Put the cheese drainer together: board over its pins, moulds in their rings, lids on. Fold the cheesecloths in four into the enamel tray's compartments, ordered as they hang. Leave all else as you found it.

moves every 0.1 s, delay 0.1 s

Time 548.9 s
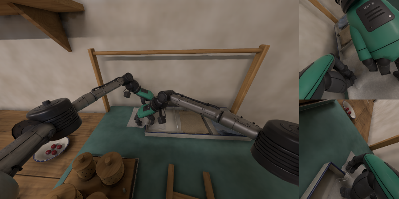C531 R492603357504596526401501511044t515517624i524577625m507576625r490541566l479539560e569552282 L495596384503599514400503502000t514458624i523453625m506452625r490457556l478458551e433549307 E513524

L500499502
Rt500499501 L500499504
L500499505
Ri499500500 L500500505
L500500504
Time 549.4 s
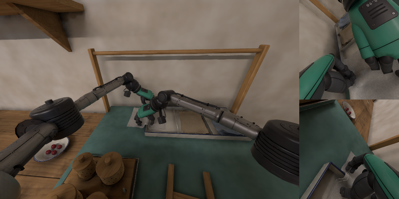C531 R492603357504596526401501511044t515517625i524576626m507576625r490541566l479539560e569552282 L495596385504599514400503502000t515458624i523452625m506452625r490457556l478458551e435548308 E513524

Rt501500500 L500500504
L500500503
L500500503
Ri501500500
Rt501500499
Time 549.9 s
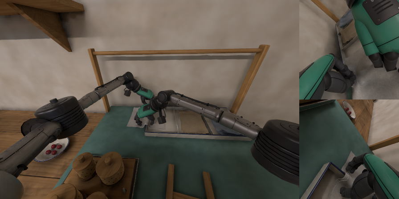C531 R492603357504596526401502511044t515517625i523576626m507576625r490541566l479539560e569552282 L495596387504599514400503502000t515458624i523452625m506452625r490457556l478458551e438548308 E513524

hold
hold
Rt501500500i500501500
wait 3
R500502498
R500502496
R500502495i501501500
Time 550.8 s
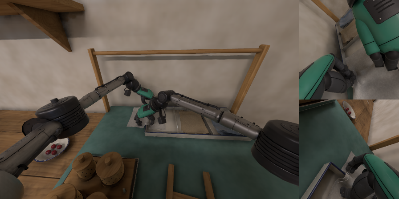C531 R492603357504596526401501511044t515517624i523576625m507576625r490541566l479539560e569552282 L495596387503599514400503502000t515458624i523452625m506452625r490457556l478458551e439548308 E513524

R500502495
R500502495
R500502495
R500502495i501500500
R500502494
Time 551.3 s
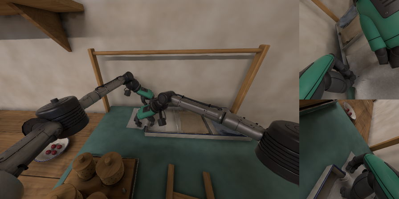C531 R492603354504596526401501511044t515517624i524577625m507576625r490541566l479539560e571552281 L495596387503599514400503502000t515458624i523452625m506452625r490457556l478458551e439548308 E513524

R500502494
R500502495
R500502495
R500502495
R500502494
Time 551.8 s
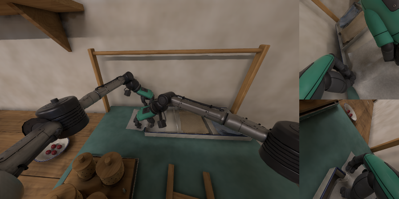C531 R491603352504596526401501511044t515517624i524576625m507576625r490541566l479539560e572552281 L495596387503599514400503502000t515458624i523452625m506452625r490457556l478458551e439548308 E513524

R500503495t502500501
hold
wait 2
Ri500501501
Rt503500500 Lt501495498i500501500m500500499r500500501l501501501
Lt501509500i502488502m501486500r501503503l501502503
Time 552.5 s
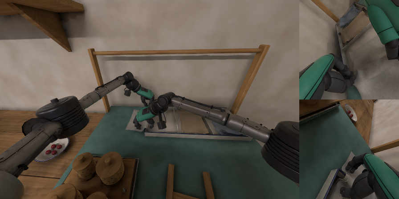C531 R491603351504596526401501511044t514517625i524576625m507576625r490541566l479539560e573552281 L495596387503599514400503502000t515458624i523452625m506452625r490457556l478458551e439548308 E513524

R501502500i500502500 Lt500522501i501475501m501472502r500502506l501502507
Lt500524501i500477500m501477501r500501505l500501505
R500503500 Li500481499m499484500r500500504l500501503
Li499490499l500500502
Lr500500502
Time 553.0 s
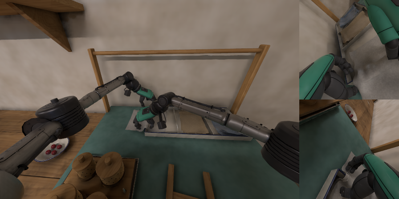C531 R491603351504596526401501511044t515517625i524576625m507576625r490541566l479539560e573552281 L495596387503599514400503502040t515481624i524427626m507425626r490460563l478460557e439548308 E513524

R501502499t502500499i500501500 Lr500500502l500500502
Lr500500502
Lr500500502
R500502500t501500500 L500498500
hold
Rt500500501 L500496499
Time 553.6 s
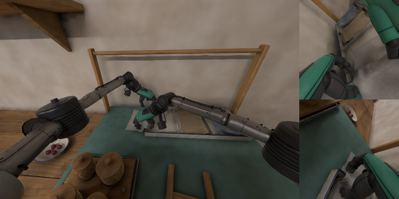C531 R491603350504596526401501511044t516517624i523577625m507576625r490541566l479539560e574552281 L495596387503599514400503502044t515483624i523424626m506424626r490460566l478461559e439548308 E513524

R501503500 L500496499500501499500
L500495498501501499500
R501502500t499500500 L501495497501500498500
L500496496502500498500
L499497495502500497500
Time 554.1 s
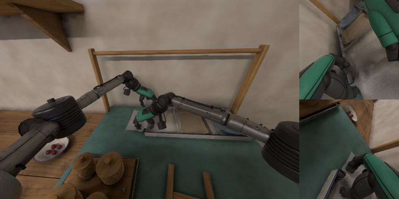C531 R491603350504596526401501511044t516517625i523577625m507576625r490541566l479539560e574552281 L495594387505599515400505502044t515483624i523424626m506424626r490460566l478461559e436548308 E513524

L499498493503500496500
R501503500 L499498492503500496500
L499500493503500496500
R501502500i501500500 L499502494
L499504495501500498500
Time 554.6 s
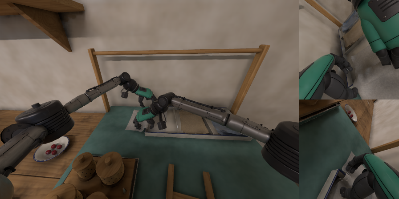C531 R491603350504596526401501511044t515517624i523577625m507576625r490541566l479539560e574552281 L495593384511597520401510503044t515483624i523424626m506424626r490460566l478461559e426550306 E513524

L499505497
R501503500 L499506498
Rt501500500 L500505498
R501502500 L500505498
L500504498
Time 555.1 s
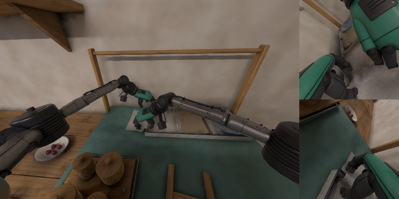C531 R491603350504596526401501511044t515517624i524576625m507576625r490541566l479539560e574552281 L495595382512597521401512503044t515483624i523424626m506424626r490460566l478461559e423552304 E513524

R500503500
hold
R501502500 L499501500
hold
R501503500t501501500i500500501
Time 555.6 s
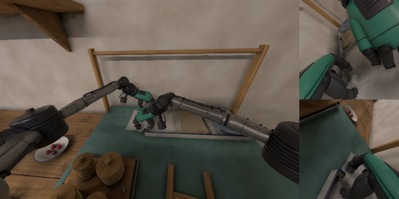C531 R491603351504596526401501511044t515517624i524576625m507576625r490541566l479539560e574552281 L495596381512597520401512503044t515483624i523424626m506424626r490460566l478461559e423553304 E513524

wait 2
R501503500i500501500
R501503501499500499500
hold
R501502500i500501500
L501501500
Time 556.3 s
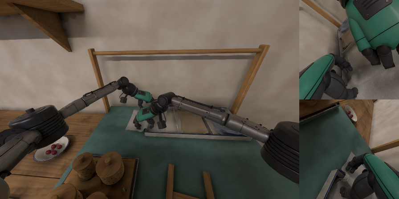C531 R491603351504597525401501511044t515517624i524576626m507576625r490541566l479539560e573552281 L495596381512597520401512503044t515483624i523424626m506424626r490460566l478461559e423553304 E513524

hold
L502503499500499500500
L502504498
L502505498
L502504498
